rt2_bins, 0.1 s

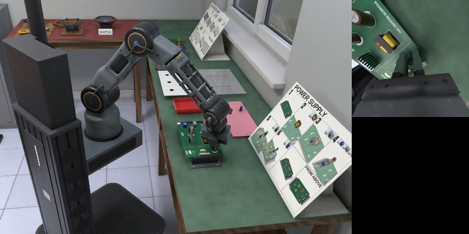R 274 -406 57, 30 11 -95, 36 -93 0, 14. Base. Camera -571 -924 790, 64 55 -53, 67 -74 5

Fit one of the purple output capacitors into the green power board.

0 128 128 128 128 128 128 175 128 128 128
